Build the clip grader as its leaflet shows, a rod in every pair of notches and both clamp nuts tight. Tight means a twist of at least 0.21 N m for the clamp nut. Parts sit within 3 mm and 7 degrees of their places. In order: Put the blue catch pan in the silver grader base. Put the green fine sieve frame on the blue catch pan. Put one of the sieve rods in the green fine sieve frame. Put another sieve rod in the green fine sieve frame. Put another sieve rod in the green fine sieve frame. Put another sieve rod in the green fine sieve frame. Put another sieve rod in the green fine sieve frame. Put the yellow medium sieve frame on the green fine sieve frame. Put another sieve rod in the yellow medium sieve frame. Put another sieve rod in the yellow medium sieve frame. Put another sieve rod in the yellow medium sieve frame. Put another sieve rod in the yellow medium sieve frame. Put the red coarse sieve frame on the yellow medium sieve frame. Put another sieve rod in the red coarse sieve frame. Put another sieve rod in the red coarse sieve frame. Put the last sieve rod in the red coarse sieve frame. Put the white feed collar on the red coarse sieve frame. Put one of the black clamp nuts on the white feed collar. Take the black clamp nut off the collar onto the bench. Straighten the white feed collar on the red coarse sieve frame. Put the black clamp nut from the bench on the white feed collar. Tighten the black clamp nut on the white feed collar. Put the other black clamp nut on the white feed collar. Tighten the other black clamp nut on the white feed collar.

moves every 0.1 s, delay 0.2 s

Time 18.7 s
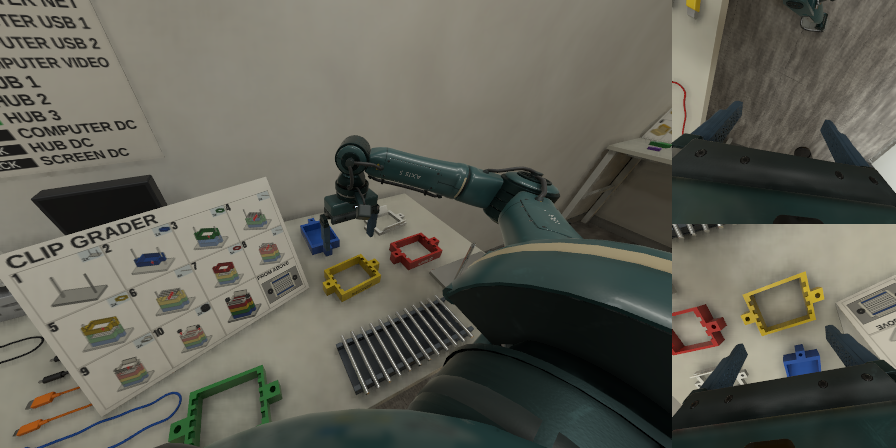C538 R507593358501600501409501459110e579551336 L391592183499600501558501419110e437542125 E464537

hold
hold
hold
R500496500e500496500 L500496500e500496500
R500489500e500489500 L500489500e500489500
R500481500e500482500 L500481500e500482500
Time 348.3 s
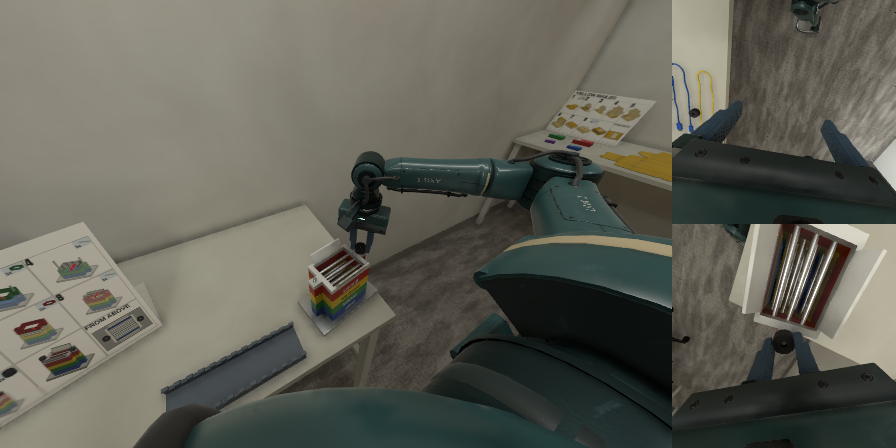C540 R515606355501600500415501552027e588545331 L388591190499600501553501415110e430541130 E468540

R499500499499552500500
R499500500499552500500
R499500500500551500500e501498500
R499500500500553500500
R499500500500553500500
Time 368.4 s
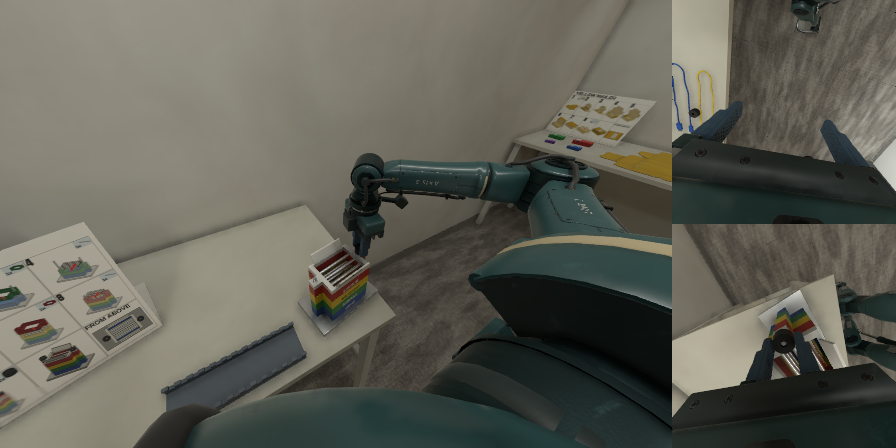C540 R515607352499600500536501407029e587548331 L388591190500600501553501415110e430541130 E468540

hold
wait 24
R500500501501499500521
hold
hold
hold
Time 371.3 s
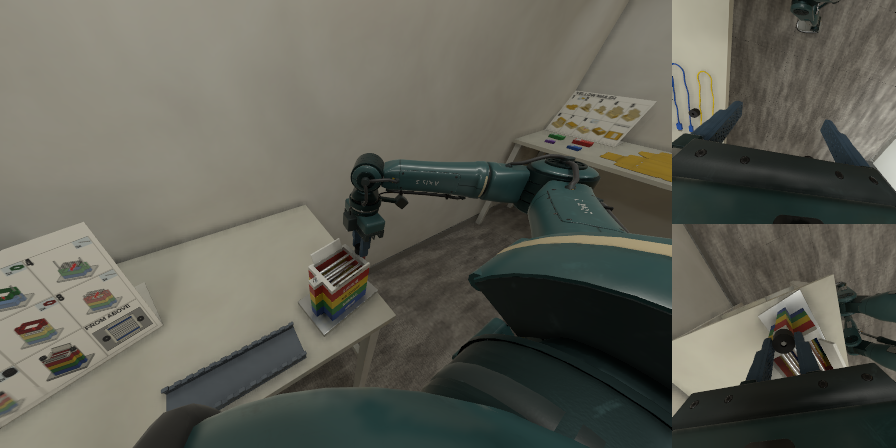C540 R515607352499600501536501407035e587548331 L388591190500600501553501415110e430541130 E468540

hold
hold
R500496500
R500487499
R500481499
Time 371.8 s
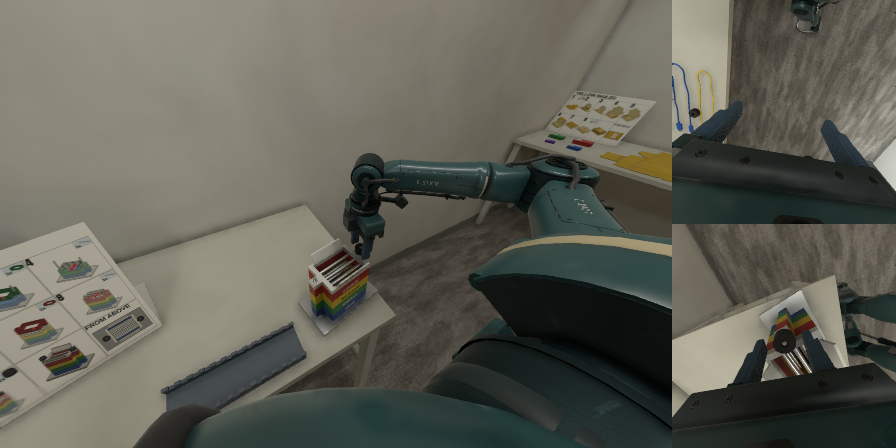C540 R515606352499600501537502407050e587547330 L388591190500600501553501415110e430541130 E468540

R501481500
R501486500
hold
hold
R500500500
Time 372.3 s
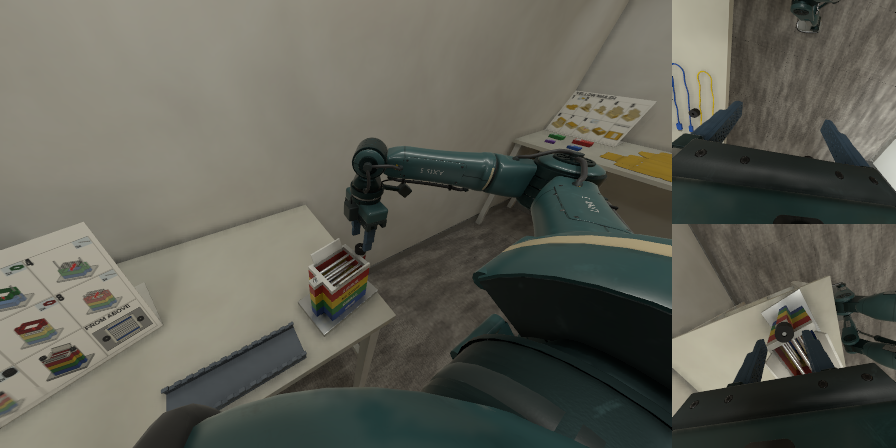C540 R515598352498600501537502407050e588545330 L388591190500600501553501415110e430541130 E468540

hold
R500500500
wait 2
R510496496 L490504505500494500460
R522491492 L479508511500488500460
R534486487 L467513516500481500460
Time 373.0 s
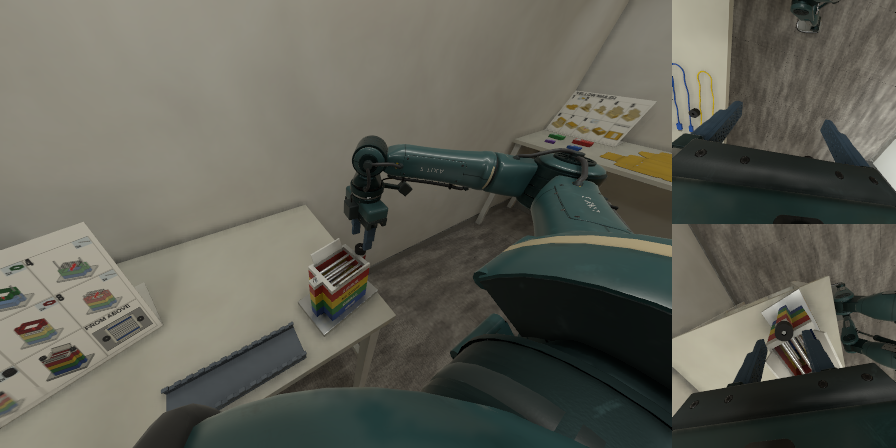C540 R518597350499600501537502407050e589545330 L386592192499600501558501418099e428541130 E468540

R542485482 L458516520500475500460e454500518
R546486478 L453517523500473500464e451502523
R547489476 L452516524500472500500e454501526
R547492475 L453517524500472501500e458500528
R546495473 L454519524500472501500e461501530
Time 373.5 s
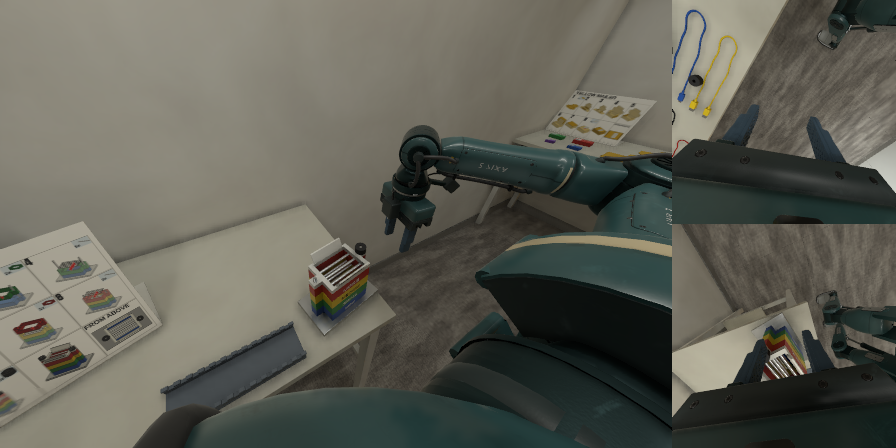C540 R539590341498600502537502407050e608540311 L366600202500600500586500449059e404540141 E468540

R546497473499500499500 L454519524500472501500e464501532
R546499473e521495440 L453519523500473501500
R547501472e517499434 L453522523500473501500
R547502471 L455524521500472501500
R545503470 L457527520500472501500
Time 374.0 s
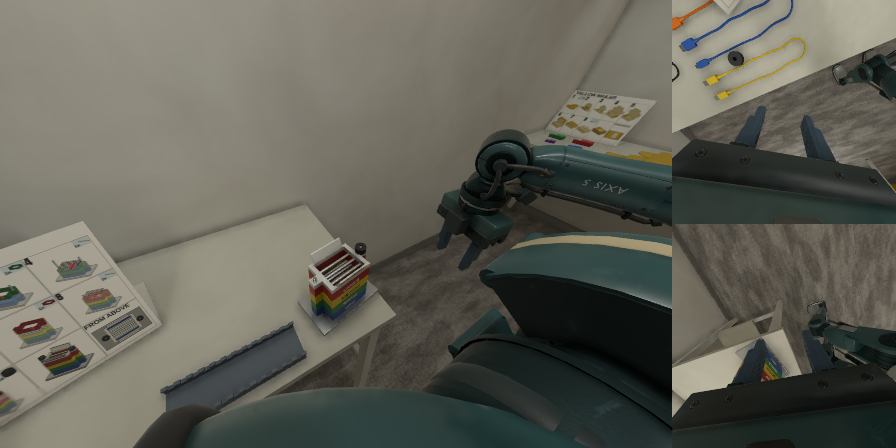C540 R567589324499600501537502407050e622537278 L339612218500600500600500504050e385541160 E468540

R539503470e497501439 L460530520501472501500
R528504476 L464534518500473501500
R517504485 L470535516500476501500
R508502493 L481529510500483501500
L492521503500491501500
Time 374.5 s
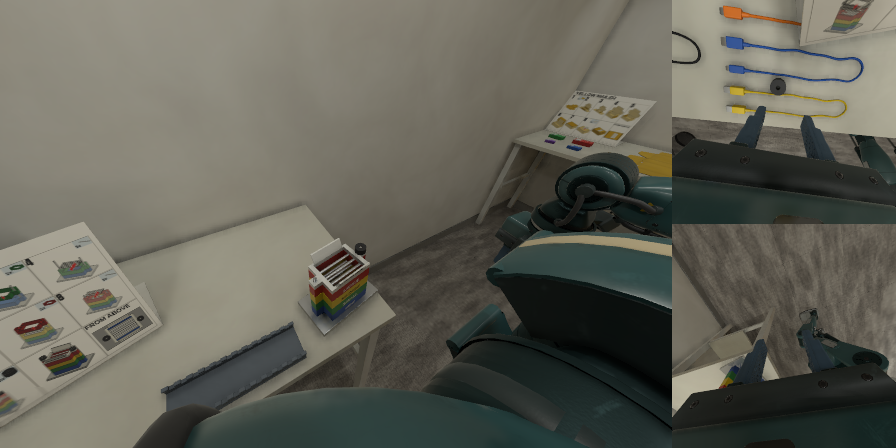C540 R582591312499600501537502407050e621537249 L321628228500600499588500548050e373546184 E468540

R501500499 L499511500
L500503500
hold
hold
hold
hold
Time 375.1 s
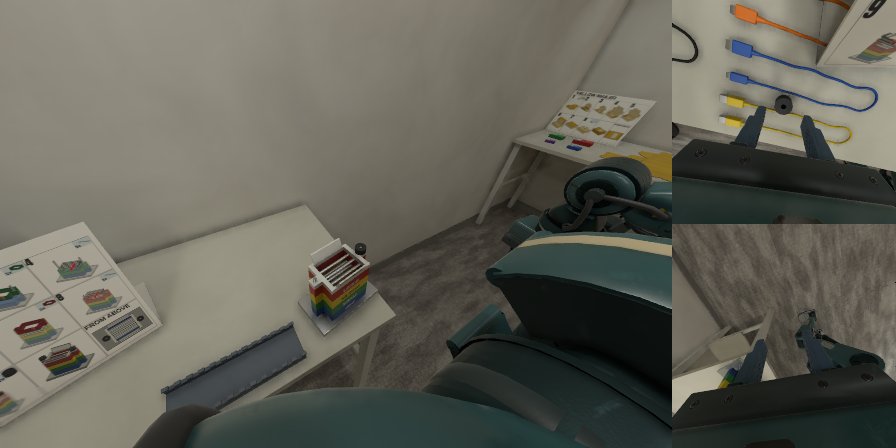C540 R583591311499600501537501407050e620537247 L319633229499600499584501554050e373548188 E468540

hold
L499506501
L498512502e498501510
L498518501e499503511
L498519500
L499516500500499500500
L499510501
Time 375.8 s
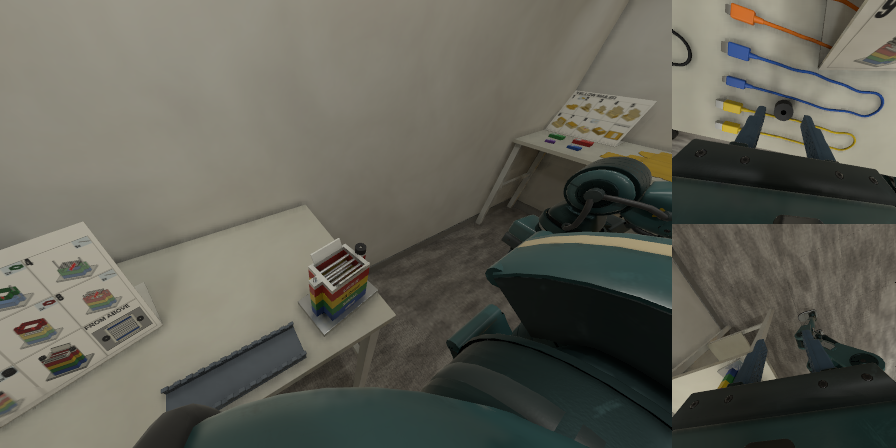C540 R583591311499600501537501407050e620537247 L319639229499600499584501554050e372550192 E468540

L500505500
L500502500
hold
hold
hold
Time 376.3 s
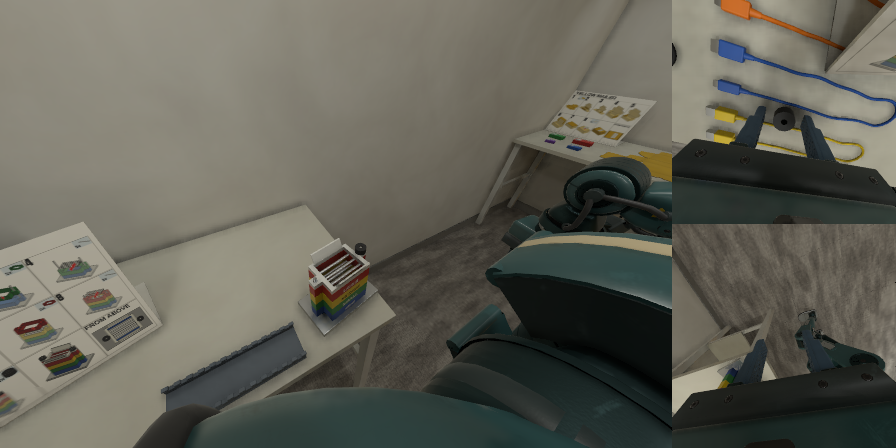C540 R583591311499600501537501407050e620537248 L318643229499600500583501555050e372552194 E468540

hold
L500500500500500500474
hold
hold
hold
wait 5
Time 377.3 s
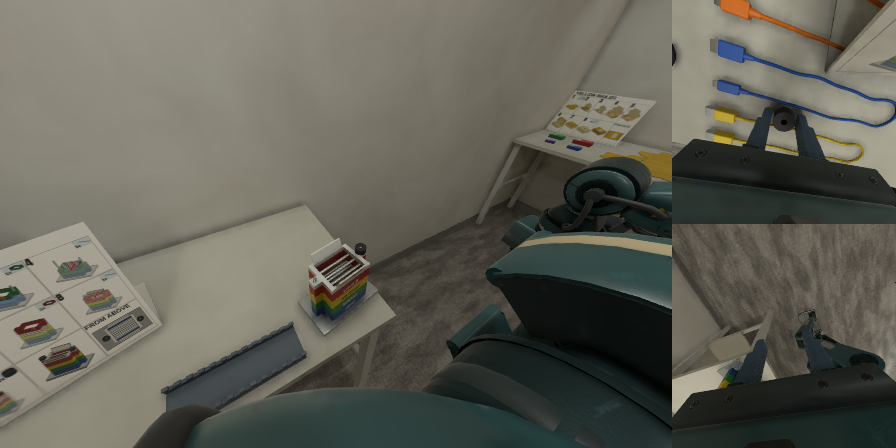C540 R583591311499600501537501407050e620537248 L318643229499600500583501555028e372552194 E468540

L500500500500500500495
L500494500
L500483499
L508474503500497500500
L523469512500492500500
L535470519500489500500
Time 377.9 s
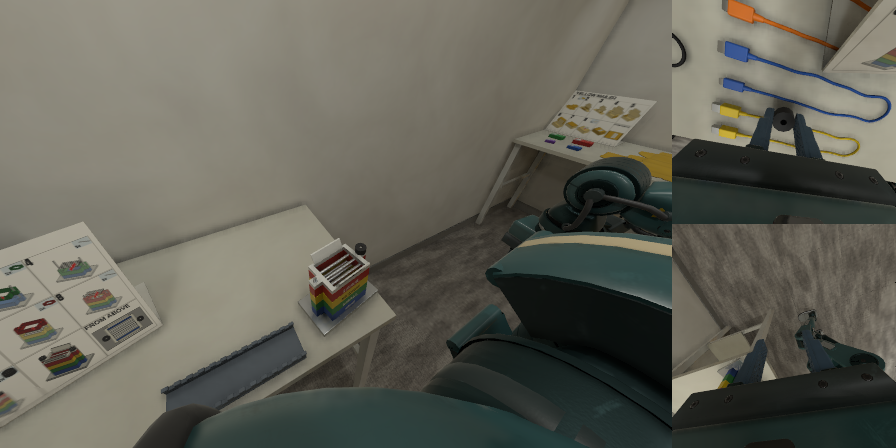C540 R583591311499600501537501407050e621537248 L320637230499600500582501557028e372548190 E468540

L542474522500488499500
L544478524500488499500
L543480524500488499500
L543481525500488499500
L544483524500488499500
